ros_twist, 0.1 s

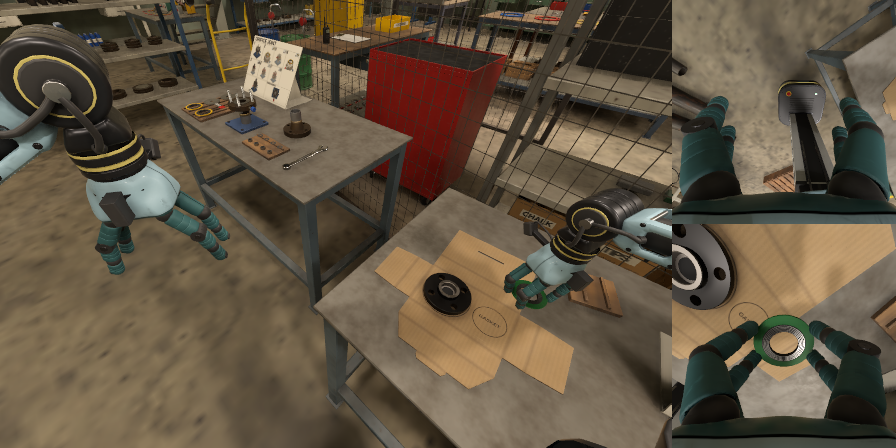R 355 -465 90, 1 -1 -100, 3 -100 2, 51, tips 19 -34 131, 19 33 131, -19 34 131, -19 -34 131. L 419 165 292, 0 0 -100, 0 -100 0, 112, tips 19 66 131, 19 -66 131, -19 -66 131, -19 66 131. Base. Camera 133 -16 584, 70 -13 -70, -18 -98 0

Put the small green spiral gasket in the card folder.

right_twist: {linear: {x: -0.005, y: 0.115, z: -0.085}, angular: {x: 0.03, y: 0.00, z: 0.24}}
right_gripper: {position: 0.036}
right_thumb: {thumb_x: 0.000, thumb_y: 0.000, thumb_z: 0.000}
right_index: {index_x: 0.000, index_y: 0.000, index_z: 0.000}
right_middle: {middle_x: 0.000, middle_y: 0.000, middle_z: 0.000}
right_ring: {ring_x: 0.000, ring_y: 0.000, ring_z: 0.000}
left_twist: {linear: {x: 0.001, y: 0.004, z: -0.001}, angular: {x: 0.00, y: 0.00, z: 0.00}}
left_gripper: {position: 0.112}
left_thumb: {thumb_x: 0.000, thumb_y: 0.000, thumb_z: 0.000}
left_index: {index_x: 0.000, index_y: 0.000, index_z: 0.000}
left_middle: {middle_x: 0.000, middle_y: 0.000, middle_z: 0.000}
left_ring: {ring_x: 0.000, ring_y: 0.000, ring_z: 0.000}
cmd_vel: {linear: {x: 0.000, y: 0.000}, angular: {z: 0.00}}
